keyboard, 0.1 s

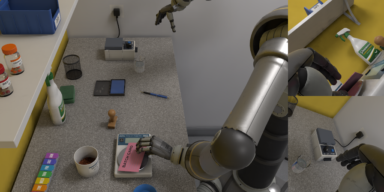R 95 591 1162, 0 100 0, -71 0 70, 81, tips 13 -10 103, 18 89 104, 3 89 105, -11 90 102, -24 88 86. L -6 800 647, -77 60 20, 54 79 -30, 19, tips 12 -24 104, 15 -57 105, 4 -54 104, -10 -52 102, -23 -52 92. Camera 863, 0 65 76, 100 0 0

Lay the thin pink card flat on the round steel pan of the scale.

L> d7 s2 z7 thumb 0 0 1 index 1 1 1 middle 0 -1 1 ring 0 -2 0 little 0 -2 0
